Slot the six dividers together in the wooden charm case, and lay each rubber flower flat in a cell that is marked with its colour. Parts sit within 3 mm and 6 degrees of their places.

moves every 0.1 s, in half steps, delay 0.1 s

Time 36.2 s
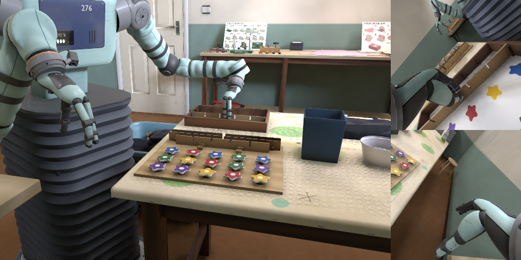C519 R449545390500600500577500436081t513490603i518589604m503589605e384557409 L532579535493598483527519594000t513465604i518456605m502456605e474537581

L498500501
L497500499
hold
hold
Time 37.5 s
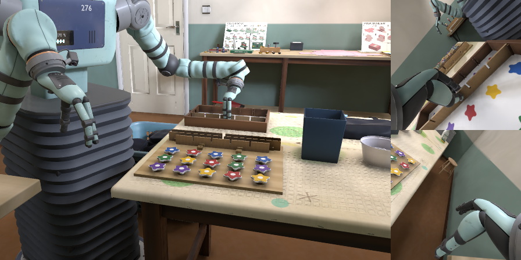C519 R449545390500600500577500436081t513490603i518589604m503589605e384557409 L532579535493598483527519595000t513467604i518456606m502455605e474537581

Lt500501500i499498500m500498500
Lt500502500i500498500m500498500
Lt501505500i500495500m500494500
Lt501506500m501495500
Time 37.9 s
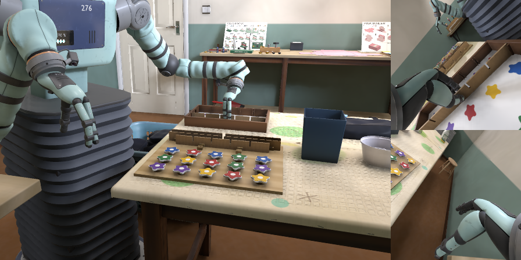C519 R449545390500600500577500436081t513490603i518589604m503589605e384557409 L532580536493598483527519595003t512469604i518453606m502452605e474537581

Lt500503500m501497500
Lm501500500
Lm501500500
hold
L499494498
L499488498
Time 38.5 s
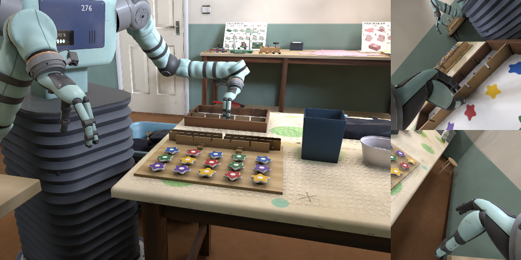C519 R449545390500600500577500436081t513490603i518589604m503589605e384557409 L532580535493598483527519595011t513473604i518449606m503449605e474537581

L498480501
L498474501
L497476499
L497486499
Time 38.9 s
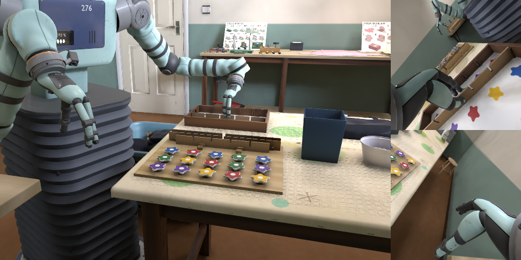C519 R449545390500600500577500436081t513490603i518589604m503589605e384557409 L532576535493598483527519595011t513473604i518449606m503449605e475535583

hold
hold
L495488491508500498500
L493478483516500496500
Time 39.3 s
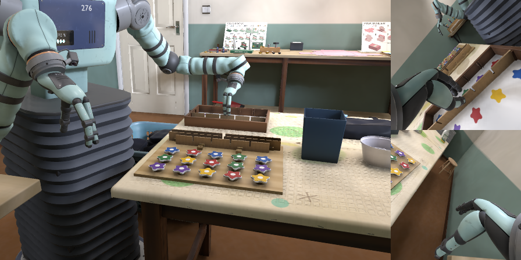C519 R449545390500600500577500436081t513490603i518589604m503589605e384557409 L532575535493598483527518595011t513473604i518449606m503449605e475534584

L491472475523500492500
L490470467524500489500
L490480450515500494500
L487492434e519514477
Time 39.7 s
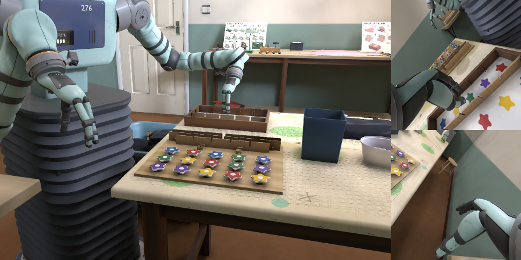C519 R449545389500600500577500436081t513490603i518589604m503589605e384557409 L531570531499600498527502596011t513473604i518449606m503448605e476532585

L488494426
L487494425
L487496425
L488496426e524522461
